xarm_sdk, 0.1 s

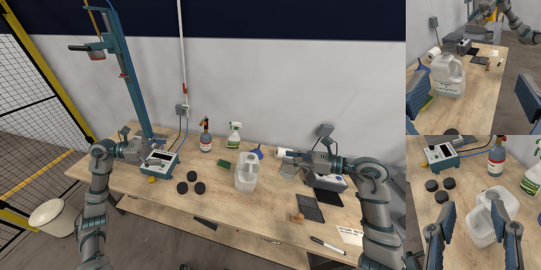R 496 -322 1285, 52 75 -40, 82 -57 0, 43. L 435 185 1344, 13 -99 -9, -99 -12 -4, 96. Base. Camera 83 6 1720, 77 6 -63, 8 -100 0
right.set_servo_cartesian([495.5, -322.1, 1284.6, -179.4, -66.5, 54.4])
right.set_gripper_position(379)
left.set_servo_cartesian([434.8, 185.2, 1343.7, -156.9, -84.6, -105.9])
left.set_gripper_position(850)
base.move(0.0, 0.0, 0.0)

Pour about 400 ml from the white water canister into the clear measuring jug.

right.set_servo_cartesian([512.3, -312.7, 1255.9, -181.1, -62.7, 64.4])
left.set_servo_cartesian([434.7, 185.4, 1343.7, -156.4, -84.6, -106.4])
base.move(0.1, 0.0, 0.0)
